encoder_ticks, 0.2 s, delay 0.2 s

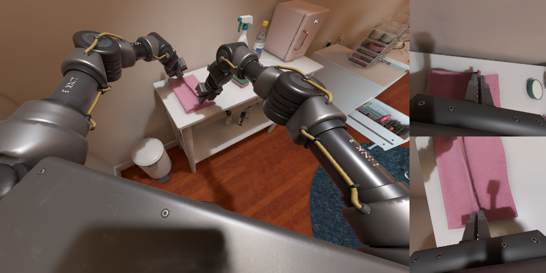R joints 85 -19 -84 34 -64 -1 -79, 634 180 844, 18 43 -89, 65 -73 -21, 4. L joints 92 27 -114 51 -39 -7 -24, 819 367 843, 64 7 -76, 48 -81 33, 4. Torso joints 639. Camera 118 19 1322, 53 15 -83, 27 -96 0
3020,1834,1089,2437,1323,2036,1155,4,3095,2359,746,2634,1605,1965,1777,4,639

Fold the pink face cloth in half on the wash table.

3021,1843,1075,2403,1329,2066,1123,1,3077,2304,745,2546,1608,1996,1766,3,639
